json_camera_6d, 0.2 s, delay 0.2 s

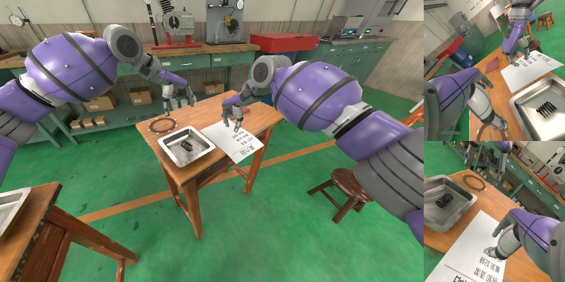R 72 -54 514, 4 78 62, -61 -47 64, 15, tips 15 25 124, 16 68 125, 6 44 75, -10 40 67. L -110 -115 493, 1 74 67, -77 44 -47, 57, tips 15 2 124, 15 -96 125, 6 -44 74, -10 -40 66. Head 25 42. Camera 1099, 0 -75 -66
{"right": {"position": [0.072, -0.054, 0.514], "rotation": [-0.788, 0.408, -0.461, -0.614, -0.468, 0.635], "gripper": 0.015, "thumb": [0.015, 0.025, 0.124], "index": [0.016, 0.068, 0.125], "middle": [0.006, 0.044, 0.075], "ring": [-0.010, 0.040, 0.067]}, "left": {"position": [-0.110, -0.115, 0.493], "rotation": [0.643, 0.511, -0.570, -0.765, 0.438, -0.471], "gripper": 0.057, "thumb": [0.015, 0.002, 0.124], "index": [0.015, -0.096, 0.125], "middle": [0.006, -0.044, 0.074], "ring": [-0.010, -0.040, 0.066]}, "head": [0.444, 0.727]}

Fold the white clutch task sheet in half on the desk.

{"right": {"position": [0.068, -0.048, 0.524], "rotation": [-0.788, 0.408, -0.461, -0.614, -0.470, 0.634], "gripper": 0.016, "thumb": [0.015, 0.026, 0.125], "index": [0.015, 0.069, 0.125], "middle": [0.006, 0.044, 0.075], "ring": [-0.010, 0.040, 0.067]}, "left": {"position": [-0.110, -0.115, 0.493], "rotation": [0.643, 0.511, -0.570, -0.765, 0.438, -0.471], "gripper": 0.057, "thumb": [0.015, 0.002, 0.124], "index": [0.015, -0.096, 0.125], "middle": [0.006, -0.044, 0.074], "ring": [-0.010, -0.041, 0.066]}, "head": [0.446, 0.727]}
